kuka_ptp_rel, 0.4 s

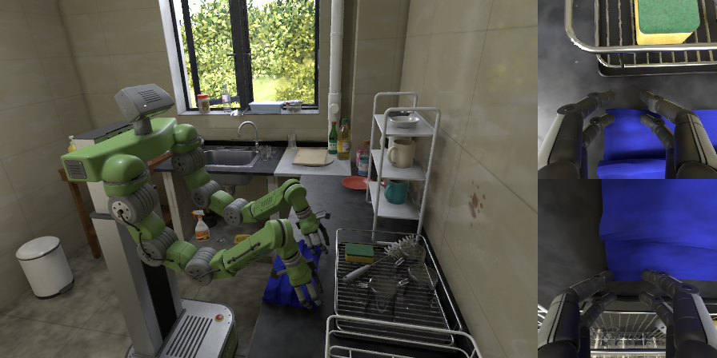R joints 4 20 39 70 135 132 34, 664 -225 24, 41 4 -91, -9 100 0, 37, tips 18 -26 147, 18 27 147, -18 25 147, -18 -25 147. L joints -18 27 33 66 129 127 -124, 670 31 24, 42 -3 -91, -7 -100 0, 33, tips 19 25 147, 18 -25 146, -18 -26 146, -18 27 147. Torso joints 517. Camera 715 -945 739, -22 89 -40, 98 21 -5

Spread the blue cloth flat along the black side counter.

R: GRIP(14.0)
R: SET_thumb({thumb_x 0.0, thumb_y 6.6, thumb_z 0.1})
R: SET_index({index_x 0.0, index_y -3.7, index_z 0.4})
R: SET_middle({middle_x 0.0, middle_y -6.7, middle_z 0.0})
R: SET_ring({ring_x 0.0, ring_y 6.7, ring_z 0.0})
L: GRIP(18.7)
L: SET_thumb({thumb_x 0.0, thumb_y -7.5, thumb_z 0.0})
L: SET_index({index_x 0.0, index_y 6.6, index_z 0.0})
L: SET_middle({middle_x 0.0, middle_y 4.4, middle_z -0.1})
L: SET_ring({ring_x 0.0, ring_y -3.4, ring_z 0.3})
